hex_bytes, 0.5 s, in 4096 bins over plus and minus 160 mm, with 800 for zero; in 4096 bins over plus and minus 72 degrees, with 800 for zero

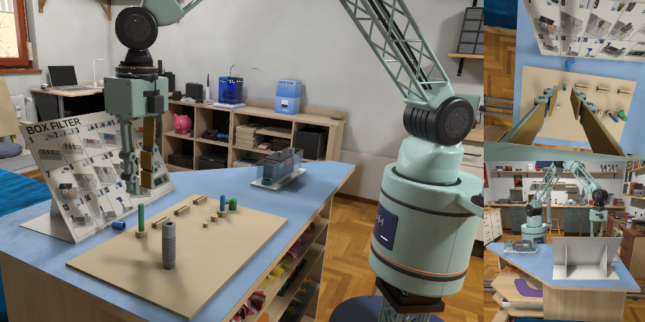R -221 313 827, 0 100 1, 46 -1 89, 36. Base. Camera 465, 2 29 96, 100 -6 0

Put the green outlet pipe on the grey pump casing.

8088178CC800800800CBA800800800
